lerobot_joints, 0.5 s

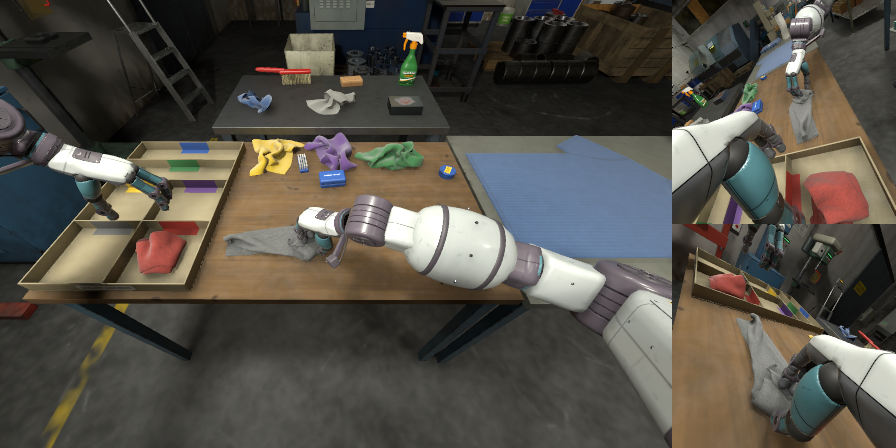R joints 74 38 -72 119 34 -55 32, 609 62 834, 12 13 -98, 66 73 17, 34, tips 21 31 153, 30 86 155, 6 86 155. L joints 99 81 -80 97 120 -65 -63, 624 479 962, -1 0 -100, -34 94 0, 92, tips 21 -2 153, 30 -114 155, 6 -114 154. Torso joints 455. Base. Head 0 50. Camera 205 0 1408, 64 0 -77, 0 -100 0
{"right_j1.pos": 73.8, "right_j2.pos": 38.1, "right_j3.pos": -72.0, "right_j4.pos": 119.2, "right_j5.pos": 34.3, "right_j6.pos": -54.9, "right_j7.pos": 31.8, "right_grip.pos": 29, "right_thumb_x.pos": 21.3, "right_thumb_y.pos": 30.8, "right_thumb_z.pos": 153.2, "right_index_x.pos": 29.9, "right_index_y.pos": 85.5, "right_index_z.pos": 154.7, "right_middle_x.pos": 5.8, "right_middle_y.pos": 85.7, "right_middle_z.pos": 154.6, "left_j1.pos": 99.2, "left_j2.pos": 81.1, "left_j3.pos": -80.1, "left_j4.pos": 96.8, "left_j5.pos": 119.6, "left_j6.pos": -64.7, "left_j7.pos": -63.3, "left_grip.pos": 77, "left_thumb_x.pos": 21.3, "left_thumb_y.pos": -1.7, "left_thumb_z.pos": 153.2, "left_index_x.pos": 30.2, "left_index_y.pos": -113.6, "left_index_z.pos": 154.7, "left_middle_x.pos": 5.8, "left_middle_y.pos": -114.2, "left_middle_z.pos": 154.1, "t1.pos": 455.2, "forward.pos": 0.0, "left.pos": 0.0, "turn_left.pos": 0.0, "pan.pos": 0.1, "tilt.pos": 50.4}

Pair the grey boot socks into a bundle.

{"right_j1.pos": 73.4, "right_j2.pos": 37.9, "right_j3.pos": -72.1, "right_j4.pos": 118.8, "right_j5.pos": 33.8, "right_j6.pos": -54.5, "right_j7.pos": 31.7, "right_grip.pos": 29, "right_thumb_x.pos": 21.4, "right_thumb_y.pos": 30.5, "right_thumb_z.pos": 153.3, "right_index_x.pos": 29.9, "right_index_y.pos": 85.3, "right_index_z.pos": 154.7, "right_middle_x.pos": 5.9, "right_middle_y.pos": 85.7, "right_middle_z.pos": 154.5, "left_j1.pos": 99.2, "left_j2.pos": 81.1, "left_j3.pos": -80.1, "left_j4.pos": 96.8, "left_j5.pos": 119.6, "left_j6.pos": -64.7, "left_j7.pos": -63.3, "left_grip.pos": 77, "left_thumb_x.pos": 21.3, "left_thumb_y.pos": -1.4, "left_thumb_z.pos": 153.0, "left_index_x.pos": 30.2, "left_index_y.pos": -113.7, "left_index_z.pos": 154.6, "left_middle_x.pos": 5.9, "left_middle_y.pos": -113.7, "left_middle_z.pos": 154.1, "t1.pos": 455.2, "forward.pos": 0.0, "left.pos": -0.1, "turn_left.pos": 0.0, "pan.pos": -0.1, "tilt.pos": 50.3}
